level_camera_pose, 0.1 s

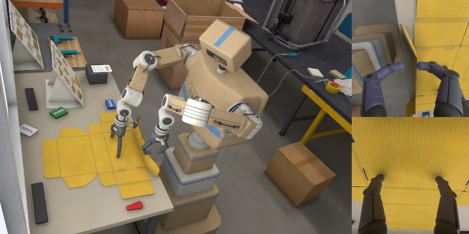R -65 1122 1090, -8 100 -3, 36 0 -93, 118, tips 0 -68 149, 0 67 149. L 118 1061 1007, -8 100 -3, -93 -9 -36, 24, tips 0 21 129, 0 -19 130. Base. Camera 1942, 13 62 77, 98 -21 0
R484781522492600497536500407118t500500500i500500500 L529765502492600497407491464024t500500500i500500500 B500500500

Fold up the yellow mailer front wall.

R482782528492600497535500406115t500497498i500494501 L541766499497600499406497465010t500495500i500505501
